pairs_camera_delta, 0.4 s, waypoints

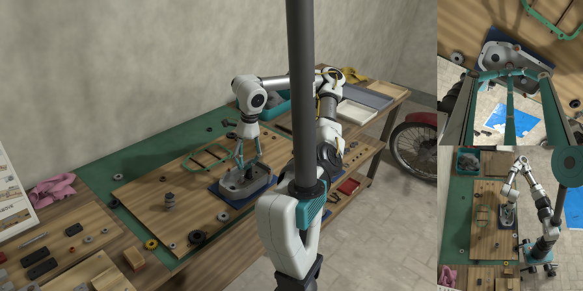R 89 77 1241, -6 81 58, 72 -37 59, 5, tips 0 -9 199, 7 4 199, -8 5 199. Base. Camera 872, 3 -83 -56

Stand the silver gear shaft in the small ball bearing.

position x=+0 y=+3 z=+1 grip=-5 thumb thumb_x=-1 thumb_y=+11 thumb_z=-4 index index_x=-14 index_y=-8 index_z=-6 middle middle_x=+15 middle_y=-10 middle_z=-7 | base forward=+0 left=+0 turn_left=+0.0
